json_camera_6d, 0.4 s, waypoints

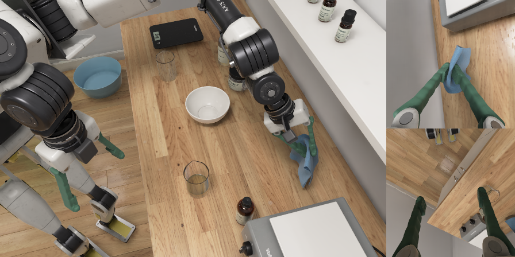R -204 103 631, 6 59 80, 53 -70 48, 124. L 308 59 803, 59 64 49, -78 31 54, 3. Camera 828, -6 -59 -80
{"right": {"position": [-0.204, 0.103, 0.631], "rotation": [-0.847, -0.393, 0.358, 0.528, -0.701, 0.479], "gripper": 0.124}, "left": {"position": [0.308, 0.059, 0.803], "rotation": [-0.188, 0.703, -0.686, -0.785, 0.313, 0.535], "gripper": 0.003}}

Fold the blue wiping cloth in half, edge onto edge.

{"right": {"position": [-0.204, 0.103, 0.631], "rotation": [-0.847, -0.393, 0.358, 0.528, -0.702, 0.479], "gripper": 0.124}, "left": {"position": [0.308, 0.059, 0.803], "rotation": [-0.188, 0.702, -0.686, -0.785, 0.313, 0.535], "gripper": 0.004}}
